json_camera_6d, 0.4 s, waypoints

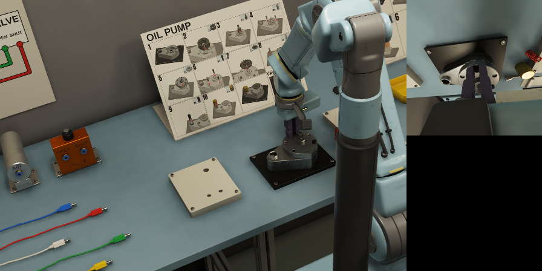R 219 -11 1438, 12 78 62, 87 -38 31, 9. Camera 972, -12 -78 -61
{"arm": {"position": [0.219, -0.011, 1.438], "rotation": [-0.474, -0.502, 0.723, 0.872, -0.382, 0.306], "gripper": 0.009}}

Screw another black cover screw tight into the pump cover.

{"arm": {"position": [0.220, -0.012, 1.441], "rotation": [0.417, -0.605, 0.678, 0.900, 0.172, -0.401], "gripper": 0.000}}
